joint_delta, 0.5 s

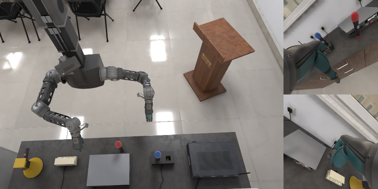R joints 96 8 -79 74 -121 87 -117, 634 53 356, 0 0 -100, 100 0 0, 0, tips 21 44 80, 18 46 124, 6 44 74, -10 40 66. L joints -25 46 56 125 67 -90 -3, 357 537 248, 0 0 -100, -100 0 0, 96, tips 15 12 123, 21 -106 124, 4 -106 125, -13 -107 122. Torso joints 359. Base. Camera 1009 542 1716, -50 -3 -87, 4 100 -6

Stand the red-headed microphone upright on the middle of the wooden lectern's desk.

R500499500499500499501500t500500500i500501501m500500500r500500500 L500501501499500499499500 B501519501
